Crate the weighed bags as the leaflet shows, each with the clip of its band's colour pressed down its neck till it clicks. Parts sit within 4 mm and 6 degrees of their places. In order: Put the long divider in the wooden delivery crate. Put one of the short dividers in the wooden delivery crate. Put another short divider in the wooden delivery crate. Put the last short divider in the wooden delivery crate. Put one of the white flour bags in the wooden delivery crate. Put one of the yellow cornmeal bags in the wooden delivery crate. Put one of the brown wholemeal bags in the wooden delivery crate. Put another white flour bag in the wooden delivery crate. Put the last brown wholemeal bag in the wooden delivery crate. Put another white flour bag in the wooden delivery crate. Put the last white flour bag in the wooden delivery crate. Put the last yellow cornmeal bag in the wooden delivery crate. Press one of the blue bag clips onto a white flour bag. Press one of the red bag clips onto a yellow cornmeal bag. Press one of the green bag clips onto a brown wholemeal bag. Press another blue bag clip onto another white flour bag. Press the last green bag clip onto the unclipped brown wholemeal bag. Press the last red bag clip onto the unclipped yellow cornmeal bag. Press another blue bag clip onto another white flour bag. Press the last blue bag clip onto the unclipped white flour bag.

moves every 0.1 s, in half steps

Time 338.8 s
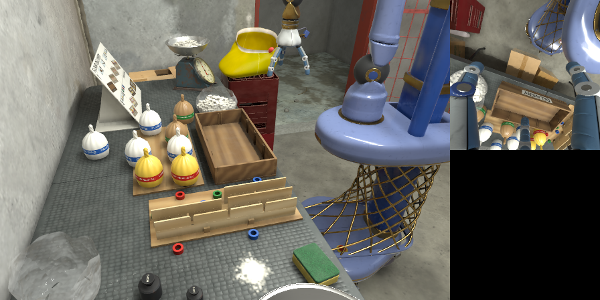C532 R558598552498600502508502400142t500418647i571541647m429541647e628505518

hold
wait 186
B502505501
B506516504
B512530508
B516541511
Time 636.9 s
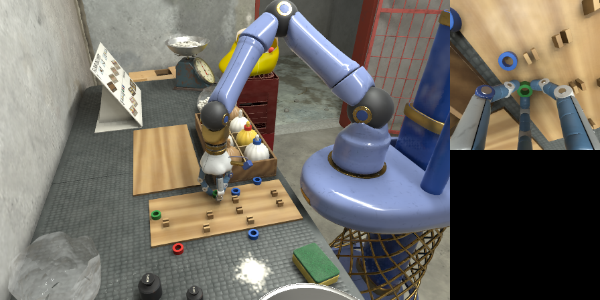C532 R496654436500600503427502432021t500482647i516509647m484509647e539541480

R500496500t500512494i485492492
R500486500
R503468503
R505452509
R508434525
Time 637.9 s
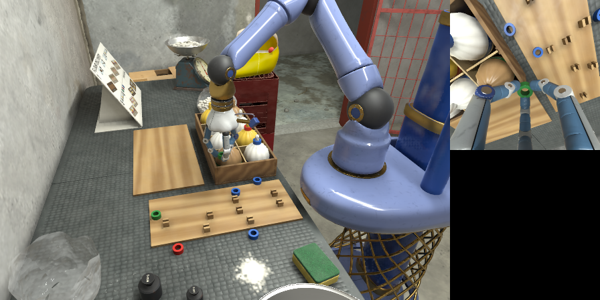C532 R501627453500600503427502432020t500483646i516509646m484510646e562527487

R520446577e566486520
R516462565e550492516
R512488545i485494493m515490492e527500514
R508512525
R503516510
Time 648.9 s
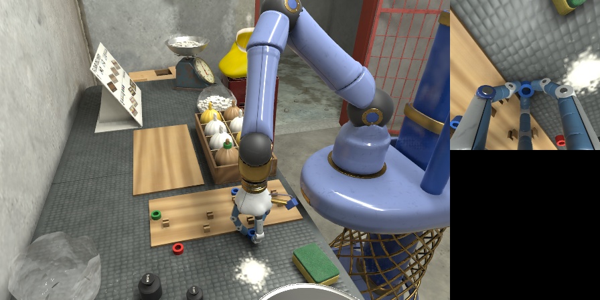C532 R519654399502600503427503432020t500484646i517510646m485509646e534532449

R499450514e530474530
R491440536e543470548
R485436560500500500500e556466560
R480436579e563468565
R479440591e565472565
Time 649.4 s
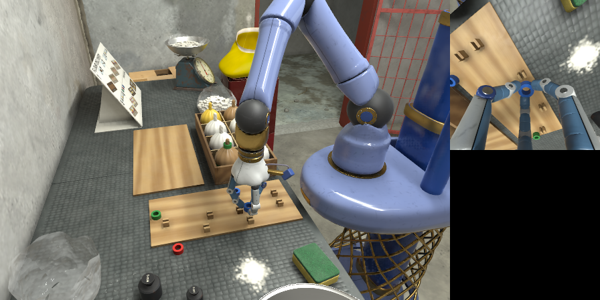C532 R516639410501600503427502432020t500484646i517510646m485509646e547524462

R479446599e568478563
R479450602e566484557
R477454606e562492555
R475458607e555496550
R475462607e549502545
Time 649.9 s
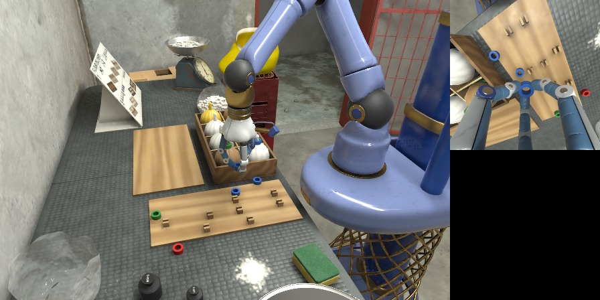C532 R511626437501600502427502432020t500484646i517510646m485509646e564520477

R472464607i485491492m513494493e542506543
R472464610e536510540
R475468610e531512540
R477474609
R480480606
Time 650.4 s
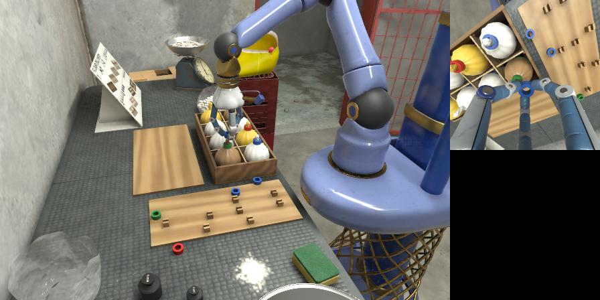C532 R504617466501600502427502432020t500484646i517510646m485509646e573523488

R478486605
R480494600e507526536
R481506589501500502500
R484518568
R489528540
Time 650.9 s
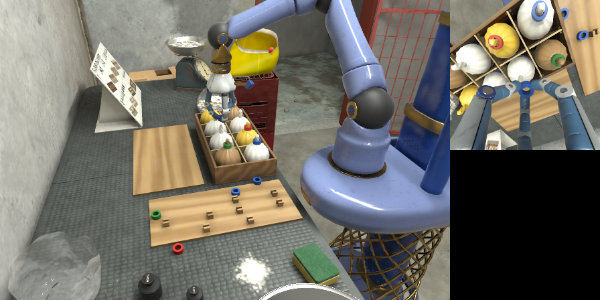C532 R499617489501600502427502432020t500484646i518510646m485509646e574530497

R496530517
R500520503
hold
hold
hold
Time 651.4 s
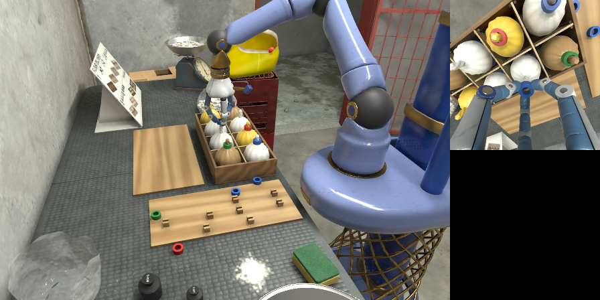C532 R499621492501600503427502432020t500484646i518510646m485509646e573531498

hold
hold
Ri485492492m513495494
hold
hold
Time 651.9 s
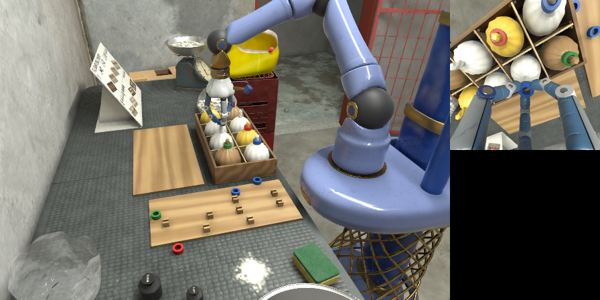C532 R499621492501600503427502432020t500484646i518510646m485509646e573531498

R500502500499500498500
R500506500495500497500
R498512501
R498516501
R499520498
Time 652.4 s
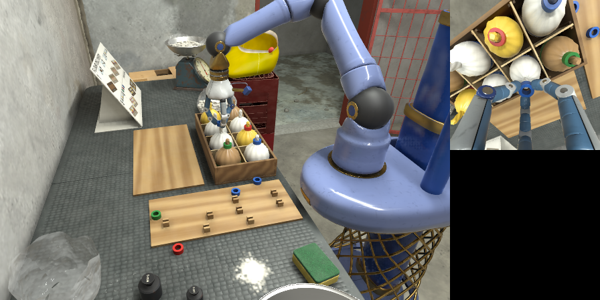C532 R498624492502600500427502432020t500484646i518510646m485509646e572533499

R502524499
R500526500
R500526500
R502522499e498514510
R503516500e499512508
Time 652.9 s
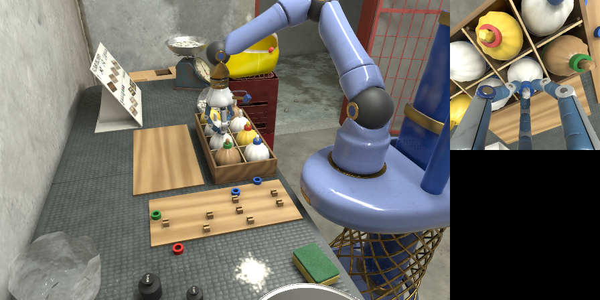C532 R499630492502600500427502432020t500484646i518510646m485509646e570536501

R501512502
R500512500
R500504500
R502498499
R499492498
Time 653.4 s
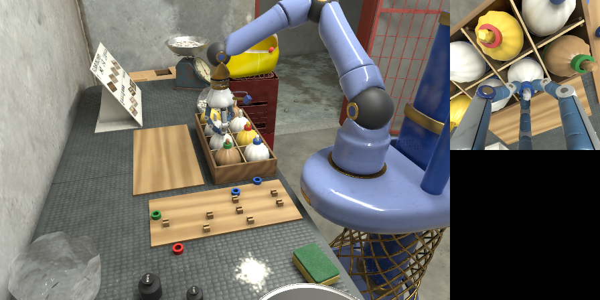C532 R499630492502600500427502432020t500484646i518510646m485509646e571536501

R499488498
Ri483492492
hold
hold
hold
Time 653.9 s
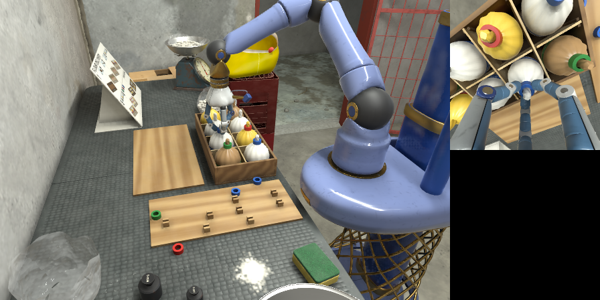C532 R499629492502600500427502432020t500484646i518511646m485510646e571536501

hold
hold
hold
R498498501
R497500503
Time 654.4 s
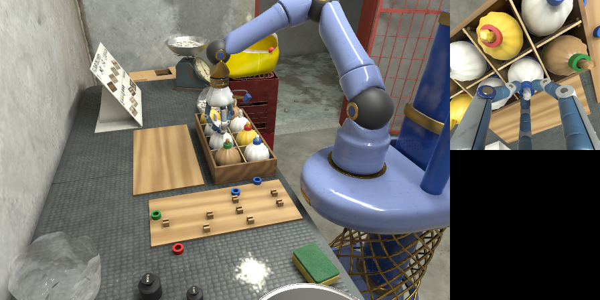C532 R498629492502600500427502432020t500484646i518511646m485510646e571536501

R498504501
R500506500
R500504500
hold
R500500500
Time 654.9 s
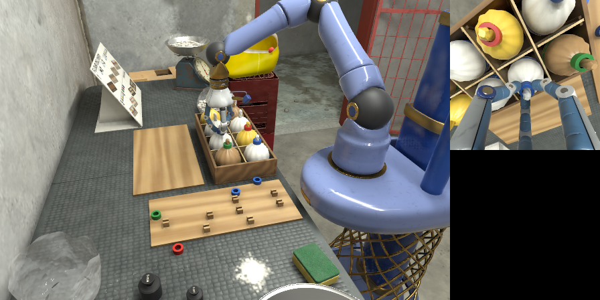C532 R498630492502600500427502432020t500484646i518511646m485510646e570536501

Rt501509496
hold
hold
hold
hold
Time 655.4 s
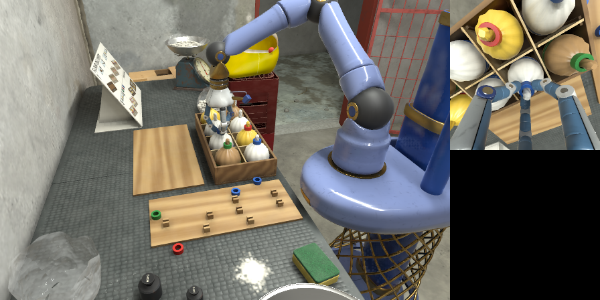C532 R498630492502600500427502432020t500484646i518511646m485510646e570536501

hold
hold
hold
Rt501505498i491496496m507497497
Rt500499500i499500500m501500500
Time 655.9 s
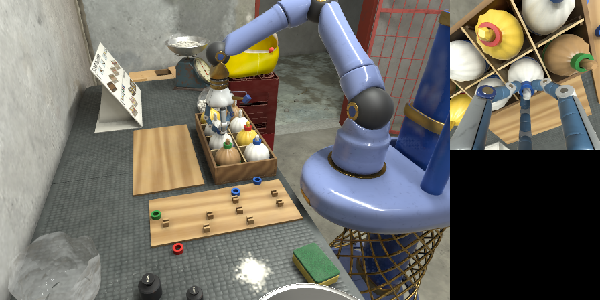C532 R498630492502600500427502432020t500484646i518511646m485510646e570536501

Ri501500500m499500500
Rt500498500i501501500m498501500
Rt500498500i501501500m498501500
Rt500498500i502502500m497502500
Rt500490500i507505500m492504500
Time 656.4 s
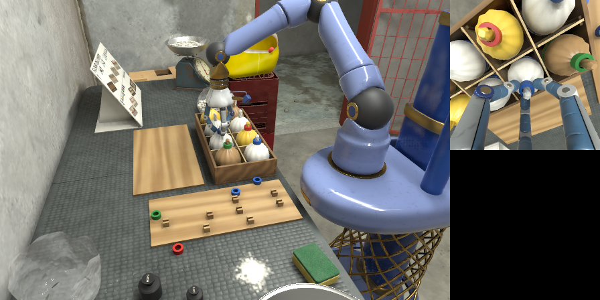C532 R498630492502600500427502432026t500481646i521512647m482511646e570536501

Rt500490500i508505500m492504500
Rt500491500i505503500
Ri501500500
hold
hold
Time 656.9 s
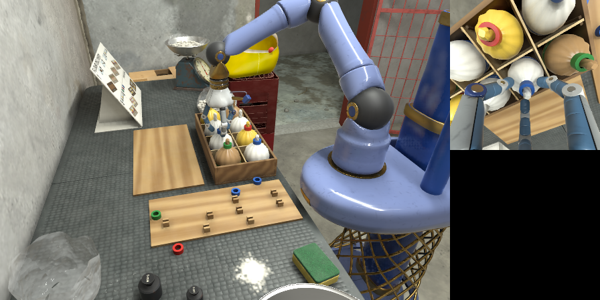C532 R498630492502600500427502432044t500470646i526516647m475515646e570536501

hold
hold
R500498500
R498494501
R498482501
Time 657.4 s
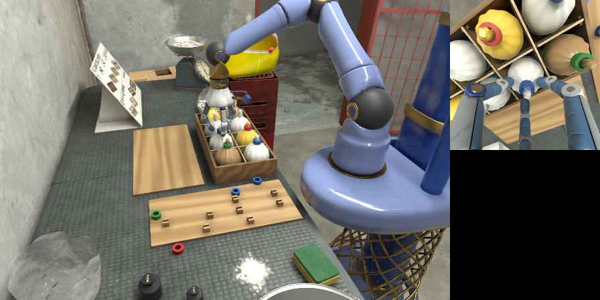C532 R498630492502600500427502432044t500470646i526515647m475515646e570536501

R500462500
R499450498
R496450495
R488458479
R476466460500502500500e480492486
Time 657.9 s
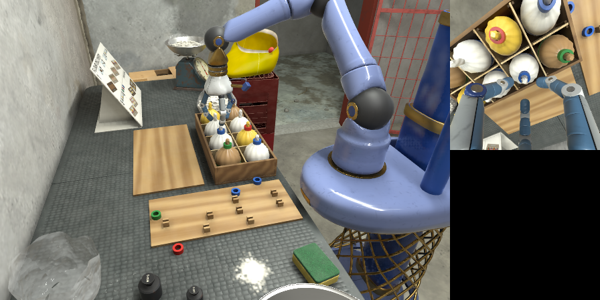C532 R497618490502600500427502432044t500470646i526515647m475515646e572531497

R464480436500504500500e463498481
R454490421500506500500e448500473
R449500412500506500500e440504469
R449510412500506500500e435510469
R448518413501506502500e433516467
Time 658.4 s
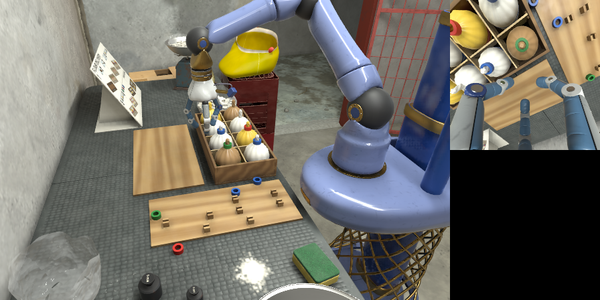C532 R485617470502600501423502436044t500470646i526515647m475515646e558532490

R448520410501506502500
R450520409501506502500
R448522408500506503500
R445526407500506503500
R447528412500506503500e433538452
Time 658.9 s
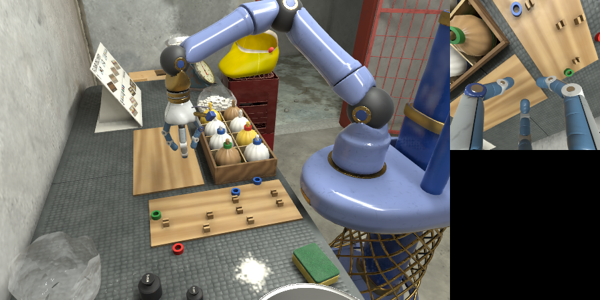C532 R471623446502600502420503440044t500470646i526515647m475515646e539538478

R448530413501506502500
R448534410501506502500
R450540409500504503500
R455546415500504503500
R461552429500504503500
